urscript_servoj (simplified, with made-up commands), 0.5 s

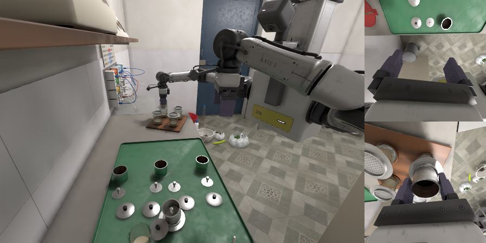R joints 75 93 -74 92 -89 90 -161, 380 -642 934, 0 0 -100, -33 -94 0, 56. L joints 110 25 -80 96 111 -106 45, 475 71 1153, 0 0 -100, -52 -86 0, 94. Torso joints 242. Base. Camera 825 437 1329, -44 -79 -43, -88 48 2
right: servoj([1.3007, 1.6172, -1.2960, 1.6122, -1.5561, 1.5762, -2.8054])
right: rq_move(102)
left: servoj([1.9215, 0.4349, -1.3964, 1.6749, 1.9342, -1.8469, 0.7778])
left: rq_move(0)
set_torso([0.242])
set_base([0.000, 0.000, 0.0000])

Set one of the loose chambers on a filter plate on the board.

right: servoj([1.2961, 1.6174, -1.2998, 1.6110, -1.5557, 1.5673, -2.8063])
right: rq_move(62)
